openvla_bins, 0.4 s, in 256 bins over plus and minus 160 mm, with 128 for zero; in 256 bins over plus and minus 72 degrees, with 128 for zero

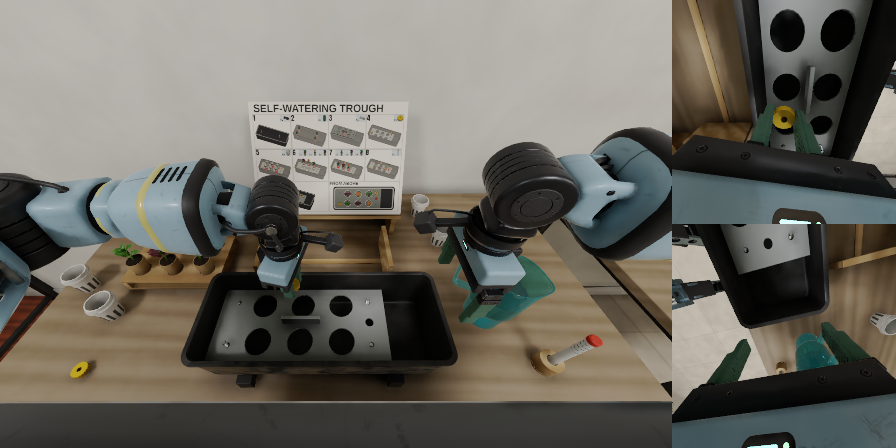R 203 103 412, 0 70 72, 0 -72 70, 99. L -87 123 492, 0 70 72, -23 70 -68, 27. Base. Head 0 46. Camera 1408, 0 -70 -72

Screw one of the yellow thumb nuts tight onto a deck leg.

128 128 128 128 128 128 231 192 128 129 128 131 131 0 128 128 128 128 128
